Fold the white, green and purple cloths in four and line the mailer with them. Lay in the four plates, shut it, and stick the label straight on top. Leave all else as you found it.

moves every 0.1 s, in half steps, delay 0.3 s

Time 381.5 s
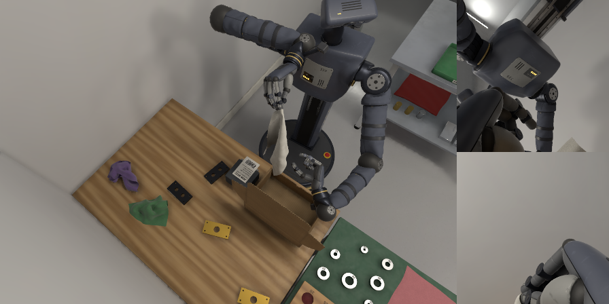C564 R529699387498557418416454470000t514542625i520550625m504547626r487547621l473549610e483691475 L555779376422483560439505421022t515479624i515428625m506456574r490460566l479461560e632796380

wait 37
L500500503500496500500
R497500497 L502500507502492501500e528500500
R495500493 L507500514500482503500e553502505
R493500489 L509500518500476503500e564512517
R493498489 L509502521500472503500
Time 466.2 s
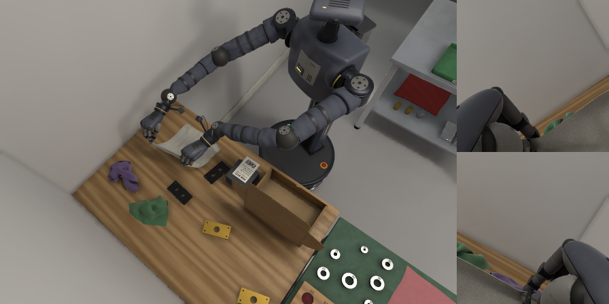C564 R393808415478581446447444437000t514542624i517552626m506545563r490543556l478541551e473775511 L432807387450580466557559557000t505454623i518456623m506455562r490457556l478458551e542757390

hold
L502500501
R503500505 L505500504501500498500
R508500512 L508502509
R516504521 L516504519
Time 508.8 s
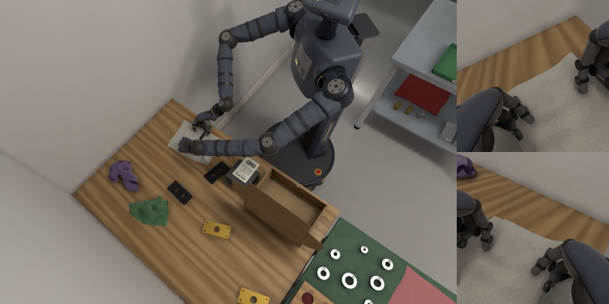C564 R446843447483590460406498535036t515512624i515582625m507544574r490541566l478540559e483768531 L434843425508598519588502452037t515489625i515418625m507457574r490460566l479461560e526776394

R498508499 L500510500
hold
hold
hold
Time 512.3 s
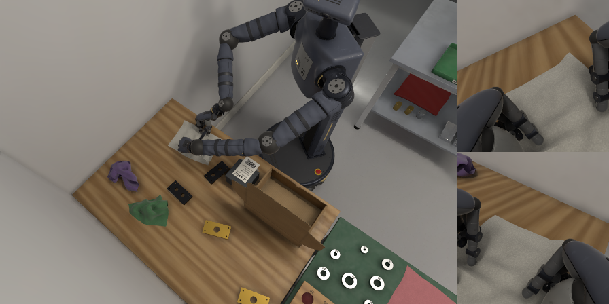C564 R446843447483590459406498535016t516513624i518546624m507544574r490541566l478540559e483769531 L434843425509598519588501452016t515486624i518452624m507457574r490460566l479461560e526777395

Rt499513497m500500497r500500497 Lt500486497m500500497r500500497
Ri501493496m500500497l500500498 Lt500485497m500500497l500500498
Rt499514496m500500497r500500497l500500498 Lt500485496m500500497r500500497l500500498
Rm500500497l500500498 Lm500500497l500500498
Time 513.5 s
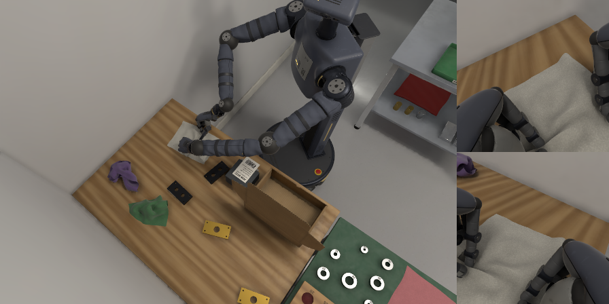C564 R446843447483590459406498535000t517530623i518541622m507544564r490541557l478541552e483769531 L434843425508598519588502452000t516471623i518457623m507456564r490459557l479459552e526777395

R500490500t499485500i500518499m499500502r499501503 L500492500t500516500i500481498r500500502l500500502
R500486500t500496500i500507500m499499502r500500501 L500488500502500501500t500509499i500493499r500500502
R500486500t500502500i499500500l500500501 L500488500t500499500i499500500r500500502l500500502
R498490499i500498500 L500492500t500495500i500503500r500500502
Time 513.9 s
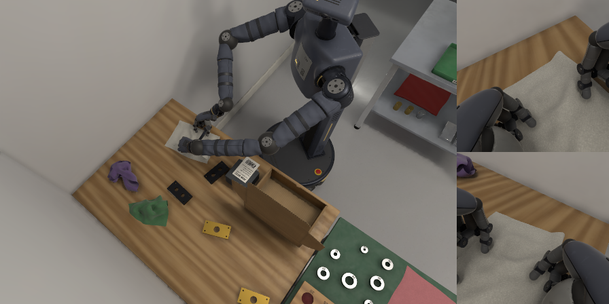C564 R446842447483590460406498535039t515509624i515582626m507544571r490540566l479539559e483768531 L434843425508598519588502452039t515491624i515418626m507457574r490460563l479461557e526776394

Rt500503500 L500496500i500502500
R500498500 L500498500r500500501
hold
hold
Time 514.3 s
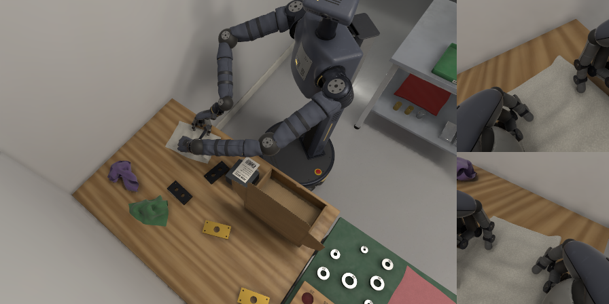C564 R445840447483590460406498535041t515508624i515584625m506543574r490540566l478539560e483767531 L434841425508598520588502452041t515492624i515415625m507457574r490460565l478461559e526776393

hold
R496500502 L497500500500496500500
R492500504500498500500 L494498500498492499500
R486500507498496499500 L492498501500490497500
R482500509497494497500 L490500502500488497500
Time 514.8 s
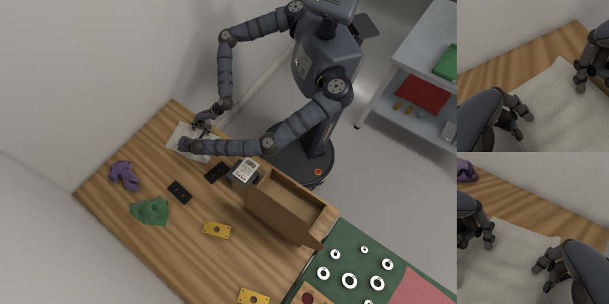C564 R445840447483590460406498535039t515509624i515584625m506543574r490540566l478539560e483767532 L434840425508598520588502453040t515491624i515415625m507457574r490460566l478461560e527776393

R486504507 L493504502
R492508504 L499506502498496499500
R498510499 L500508500
R501508498 L500508500
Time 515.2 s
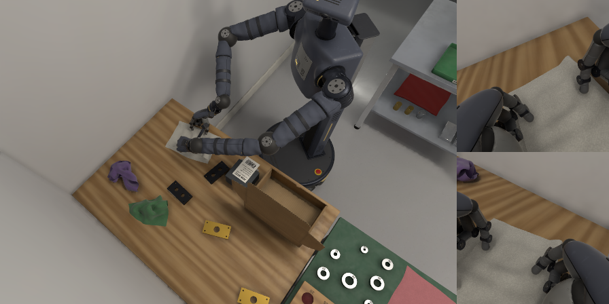C564 R442840448485589458405499532039t515509624i515584625m506543574r490540566l478539560e482767534 L432840425508598520591501460040t515491624i515415625m507457574r490460566l478461560e526775394

R500506500 L500506500
Re500494497
hold
hold
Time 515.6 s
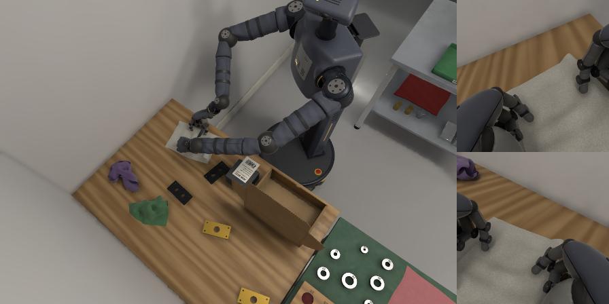C564 R442842448485589458405499532039t515509624i515584625m506543574r490540566l478539560e483768534 L432842425508598519592500460040t515491624i515415625m507457574r490460566l478461560e525776395

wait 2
R500502500 L500502500
R500504500 L500506500
R500506500 L502506501
R502506501 L502506501
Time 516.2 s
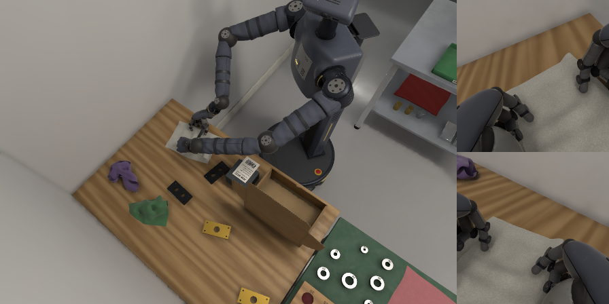C564 R442842448485589458405499532039t515509624i515584625m506543574r490540566l478539560e483767533 L432842425508598519592500460040t515491624i515415625m507457574r490460566l478461560e525776395

R502506501 L500506500
R500506500 L500508500
R500508500
hold
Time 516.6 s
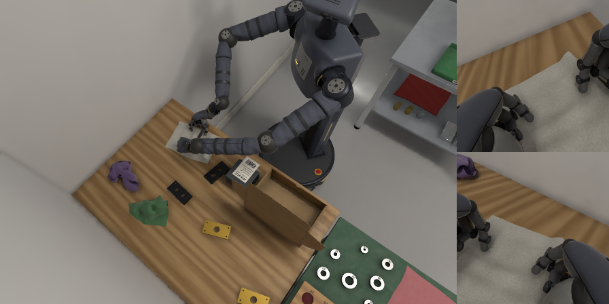C564 R442843448485589458405499532039t515510624i515584625m506543574r490540566l478539560e483768533 L432843425508598519592500460040t515491624i515415625m507457574r490460566l478461560e525776396

hold
Rt499499500
Lt499499501
Rt498499500
hold
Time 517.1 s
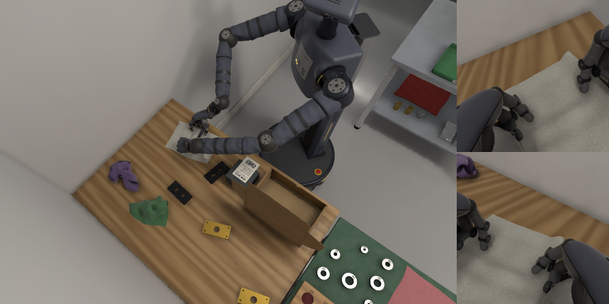C564 R442843448485589457405500532039t516510624i515584625m506543574r490540566l478539560e483768533 L432843425509598519592500460040t515491625i515415625m507457574r490460566l478461560e525776396

hold
Lt500499500i500503501
Lt500494499i500509500m500500498r500500499l501500499
Lt500488499i501515499m500500497r500500497l501500497
Rt497499500 Lt500486498i501514498m500500497
Rt497498500 Lt500489499m500500497r500500497l501500497
Li500503500m500500497r500500497
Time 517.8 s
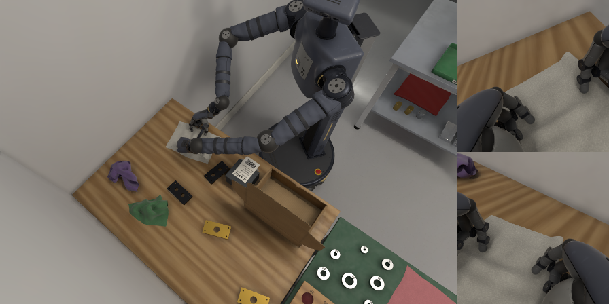C564 R442843448485589457405500532039t516510624i515584625m506543574r490540566l478539560e483768533 L432843425509598519592500460032t516487624i515424625m507457572r490460565l479461558e525776396

Lt499498501i499500501m500500497l500500498
Li500500501m500500497r500499498l500500498
Lm500499498l500499499
R500506500501500498500t497498500 Lm500499501r500499500l500499500
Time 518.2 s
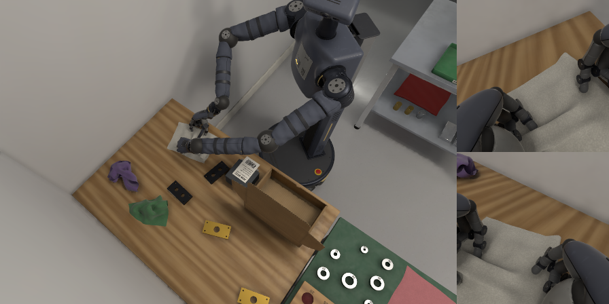C564 R442843448485589457405500532039t516510624i515584625m506543574r490540566l478539560e483768533 L432843425508598519592500460019t516478624i516432624m507457569r490460561l479461555e525776396

R500506500500500497500 Lt499499500m500500502r500500502l500500502
Li499500500m500500503
R500508500t497498500 Lm500500503r500500502l500501502
Lr500500502l500500502
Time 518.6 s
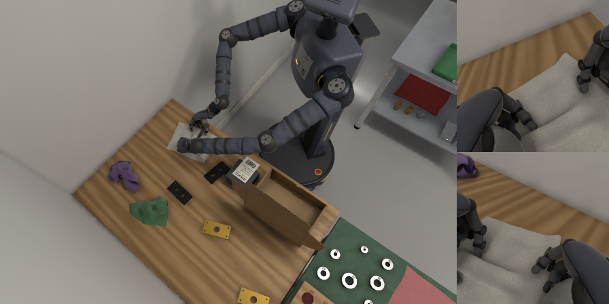C564 R442843448486589457405501532039t515509624i515584625m506543574r490540566l478539560e483768533 L432843425508598519592500460019t516478624i516432625m507456568r490459561l479460555e525776396

Ri499500500 Lm500500502
Li500499500
L500506500r500500501
R500506500t498499500 Lt499500500
Lm500500501
Ll500501501
hold
R500508500t500506500i500492500 L500508500t500493499i501507499
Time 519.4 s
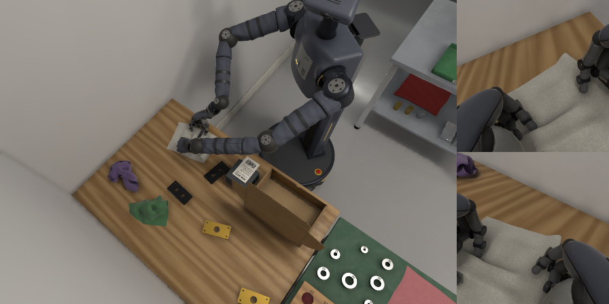C564 R442843448486589457405501532040t514509624i515584625m506543574r490540566l478539560e483768533 L432843425508598519592500460020t516478624i515431625m507457572r491459564l478461558e525776396

Rt500511500i500488500 Lt501481496i503518496m500500498r499500498l501499498
Rt501511500i500488500 Lt502470491i504528490m500500497r499500497
R500506500t500510500i500489500 Lt502473490i504524490m500500497l501499497
Rt500509500i500495500 Lt501487496i502511496m500500497r500500497
Rt500503500i500495500 L500504500t500494499i501505499m500500497l500500498
Rt500504500 L501506498t500498500i500502500m500500497r500499497l500500498
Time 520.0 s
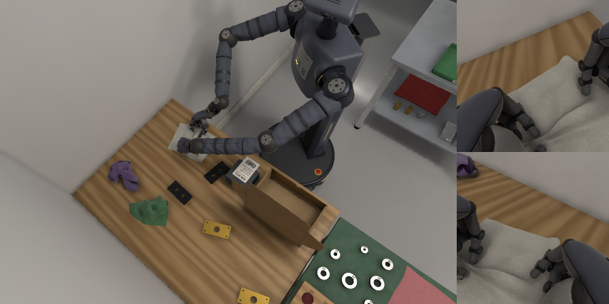C564 R442843448486589457405500532027t516517625i515575626m506543574r490540566l478539560e483768533 L432844425508598519592500460000t516463621i517447621m507456570r490459562l479460557e525776396

R500508500t500510497i501487497r500500499l500500499 Lt500500501i500500501m500500497l500499498
R500508500500500497500t501524493i503475492m501500497r500500497l501500497 L500508500500500500500t500501501i500499501m500500497r500499497l500499498
Rt502528490i504471489 Lt499502501i499498501m500499498
Rt501516495i502485495m500500497r500500497l501501497 Lt499503501i499498501m499500501r500499500l501500500
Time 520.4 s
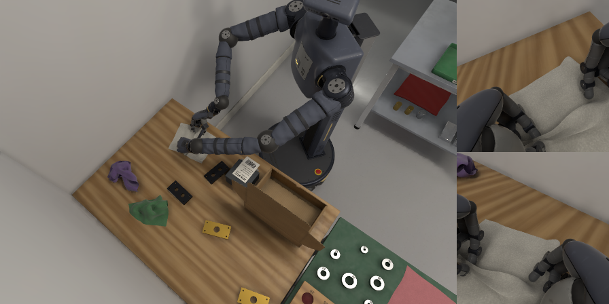C564 R442843448486589457405500532019t516523625i515571626m506543574r490540566l478539560e483768533 L432843425508598519592500460000t516463622i517446622m507456567r490459559l478460554e525776396

Rt500505499i500496500m500500497r500500497l501501497 Lt499504501i499497501m499500503r500500503l501501502
R498504499t499498501i499503502m500500497 Lm500500504l501501503
R498506499t499495502i499505502m500500497r500500497l500500498 Lm500500504r500501503l500501503
Rt499496502i499504502m500500497r499501498l500501498 L501506498t499504501i500497501r500501503
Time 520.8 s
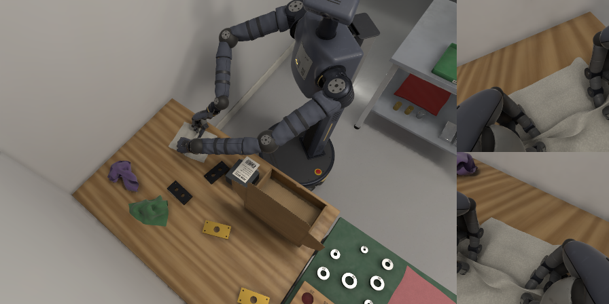C564 R442844448487589457405501532000t517538621i517553622m506543570r491540563l479539556e483768533 L432843425508598519592501460000t516463622i516444624m506456565r490458558l479459553e525776396

R500506500m500501499l499501499 Lm500500502l500500502
Rr499502500l500500501 L501508498t499505502m500500502r500500502
Rm500500502r500501501 Li499498501r500500502
Rr500500502l501499502 Lm500500502l501500501
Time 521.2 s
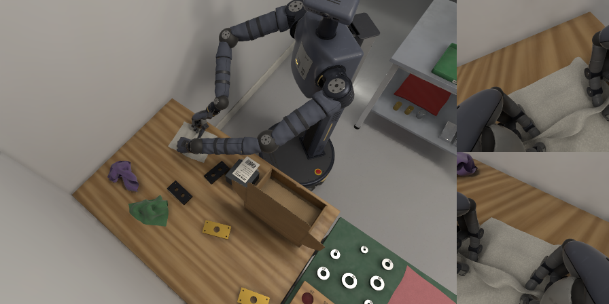C564 R442844448487589457405501532000t517536622i516556623m507543566r490540559l479540553e483768533 L432843425508598519592501460000t516464623i516443624m506456570r490459562l478460556e525776396

Rt498496501m500500503
Ri499503501r500500502l500500502 Lt499503501
Rt499500500i500500501m500500502r500500502 Lt500499500i501503499
Rt499506498i501494498m499500500r500500501 L501508498t500493498i501510497m500500498r500500499l500500499
R500506500t500513496i502487495m500500497r500501497l500501498 Lt501486495i503516494m500500497r500500497l500500498
Rt500515495i502486494r500500497l501501498 L500506500t501485494i503515494m500500497
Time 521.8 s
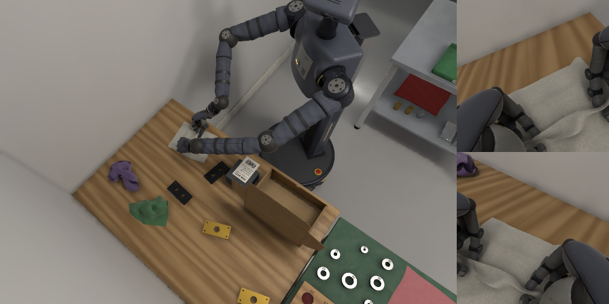C564 R442843448487589457405501532000t517536623i516555624m507544570r490541562l478540556e483768533 L432843425508598519592501460000t516464623i516442625m506456572r490459564l479460558e525776396

Rm500500497r500500497l501501498 Lm500500497r500500497l500500498
Rm500500497r500501497l500501498 Lm500500497r500500497l500499498
R498504499m500500497r500501497 Lt500485495i501515494m500500497l501499498
Ri503486494m500500497l500500498 Lm500500497r500499497l500499498
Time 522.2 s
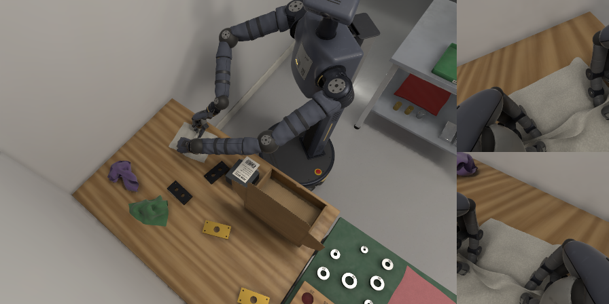C564 R442844448487589457405501532000t517538622i517554623m507544567r490541560l479541554e483768534 L432843425508598519592500460000t517462623i518446624m507456569r490459561l479460556e525776396

Rm500501498r500501498l500500498 Lm500500497l500499498
R500504500t500514495 Lt501484494i503516493r500499498l500500498
Rt500514495 Lm500499498l500499498
Lr499499499
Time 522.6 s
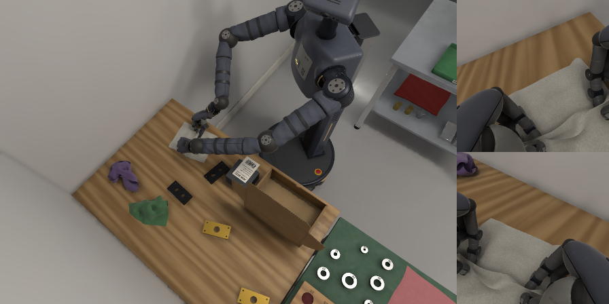C564 R442844448487589457405502532000t517538623i518554624m506544563r490542557l478541552e483768533 L432843425508598519592501460000t516462623i516446624m507456565r490459558l478459553e525776396

hold
Ri501485494
Lr500499499
Rt500514495
Rt500515494
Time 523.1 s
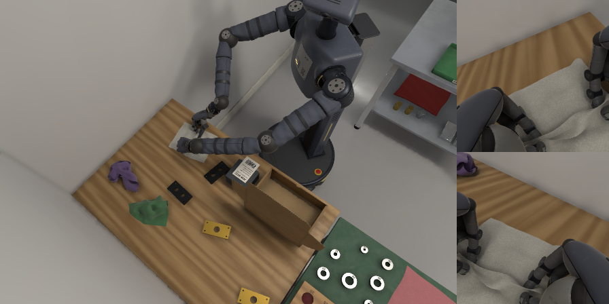C564 R442844448487589457405502532000t517539623i519554624m506545563r490543556l478542551e483768534 L432843425508598519592501460000t516462623i517446624m507455563r490458556l478458551e525776396

Ri499484493
hold
hold
Rt502516494
hold
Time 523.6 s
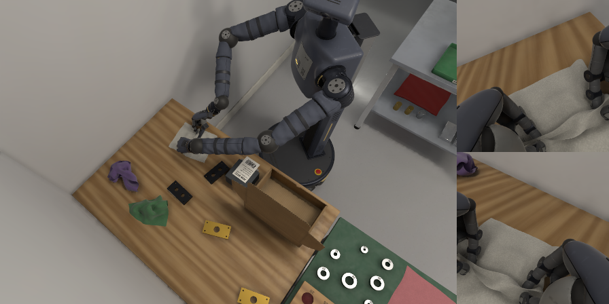C564 R442843448487589457405501532000t516539623i517553624m506545563r490543556l478542551e483768533 L432843425508598519592501460000t516462623i517446624m507455563r490457556l478458551e525776396

R500500500 L500500500
R500494500 L500492500
R500478500 L500476500
R500460500t501512496i502488495m500500499 L500460500500502500500
R502450501500500503500t500506499i501494498 L501450498
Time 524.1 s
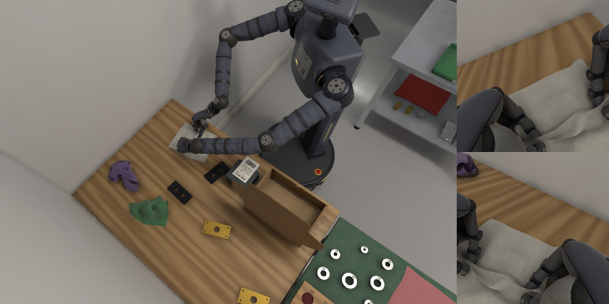C564 R442843448487589457405502532000t515539623i517553624m507545563r490543556l478542551e483768534 L432843425508598519592500460000t516462623i517446624m507455563r490457556l478458551e525776395

R503446500500498503500e491468511 L503448500
R500448500e491466508 L501450498
R499448502i501493498e492468509 L498450499
R502448501502498501500e494468508 L500452500
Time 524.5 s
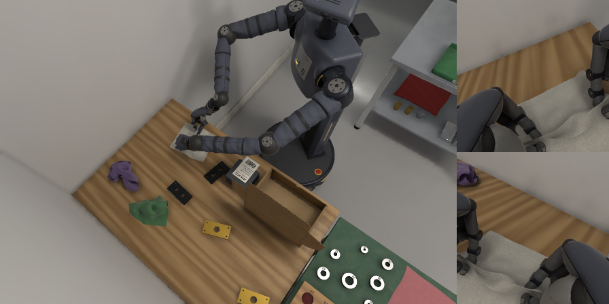C564 R442833448486589457405500532000t515539623i516554625m507545562r490543556l478542551e481763536 L432833425508598519592500460000t516462623i517446624m507455563r490457556l478458551e526772391

R503448500 L503450503501498498500
R502448501502498501500t500507498i501492498 L506448502503498500500
R503448503502496501500 L507446498504498501500
R503450503503494503500t501508498 L508448499504496501500
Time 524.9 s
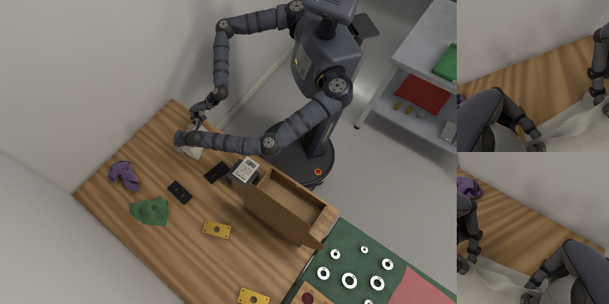C564 R442822448486589458405499531000t515539624i516554625m507545562r490543556l478542551e480756538 L432823425508598520592500460000t516462623i517446624m507455563r490457556l478458551e526767387

R503450503503492503500i502492497e497466510 L508450499504494501500e509474476
R503450503502492504500t501509497e497462513 L510450501504494501500
R505452504502492504500i501491497 L513452500505494504500
R509454505503488503500 L519454503503490505500
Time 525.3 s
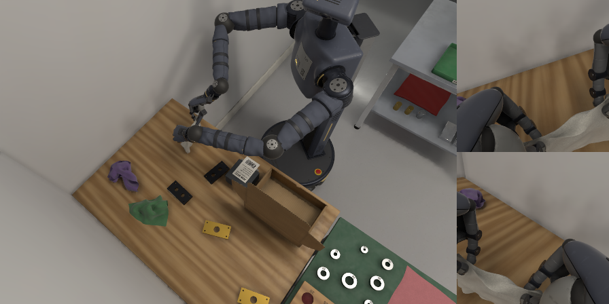C564 R443811449486590459404497527000t515538624i517553625m507545562r490543556l478542551e479750540 L434811425507597523593502463000t516462623i517446624m507455563r490457556l478458551e529762382

R512452508503484505500 L525454505503488505500e528472466
R515454513505482507500 L530458507506484505500
R517456514505480507500 L534456513506482505500
R516460516505478507500 L538460514505480507500
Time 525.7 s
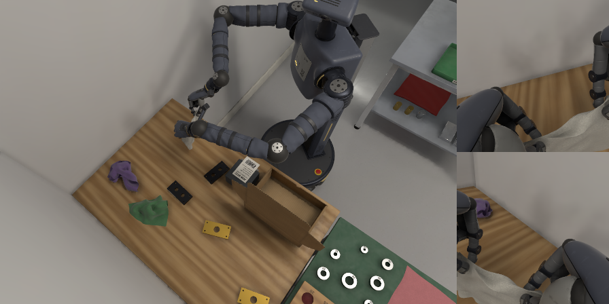C564 R444801450487590459402494518000t515538624i516552625m507545562r490543556l478542551e479743544 L437801426502597525595506470000t516462623i517446624m507455563r490457556l478458551e533758375

R516462516504476508500 L540460515506478508500
R517466517504474508500 L542464515506478508500
R519470518504476508500 L542468515506478508500
R520474517504478508500 L544476516505480507500
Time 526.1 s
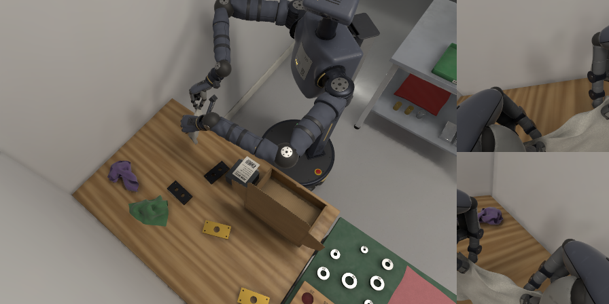C564 R448792453488591460401488502000t515538624i516552625m507545562r490543556l478542551e480737552 L445792428492595529598512485000t516462623i517446624m507455563r490457556l478458551e541754368

R521480515504480508500 L544482516506480505500
R522484514504480508500e508486531 L544484516505482507500
R527484512502480507500e510484529 L548486517504482508500
R530486515501482508500e510490532 L549488520502482507500e516502490
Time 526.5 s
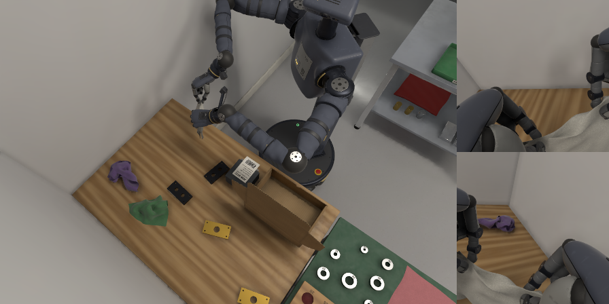C564 R452786457489591461403481485000t515538624i516552625m507545562r490543556l478542551e482734560 L454786432482593531598518501000t515462623i517446624m507455563r490457556l478458551e547754363

R531490516501484508500e510498532 L547490522502482507500e510502495
R522494514500486506500e508498528 L537492518500486506500t502484494
R514498509500490503500 L524500512500492503500
R507498504499496502500 L509500505502496501500
